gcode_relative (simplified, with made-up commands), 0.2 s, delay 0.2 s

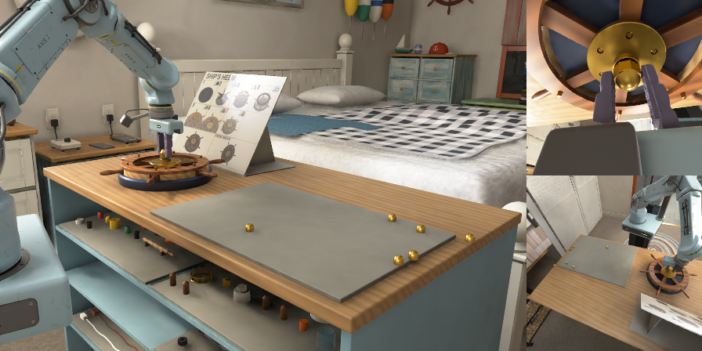R 516 426 75, -1 -1 -100, 18 -98 0, 27. Base. Camera 94 -767 332, 51 82 -25, 85 -53 1

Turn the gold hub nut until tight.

G91 G1 X4.9 Y-2.9 Z-0.2 A0.1 B-0.2 C-23.7 S0.0
